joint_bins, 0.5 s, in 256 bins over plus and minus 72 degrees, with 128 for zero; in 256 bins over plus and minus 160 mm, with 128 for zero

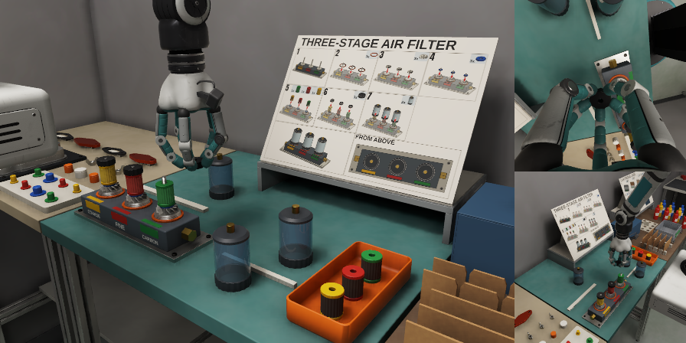R joints 8 18 135 -1 27 -114, 422 -50 153, 0 -1 -100, -29 96 -1, 29, tips 0 -22 146, 21 -7 146, 13 19 146, -14 19 146, -21 -7 146. Torso joints 805. Base. Camera -79 -615 391, 72 61 -33, 64 -77 -3

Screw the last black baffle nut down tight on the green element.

119 122 139 128 124 51 23 128 128 128 128 128 128 128 128 128 128 128 128 128 128 128 128 128 128 128
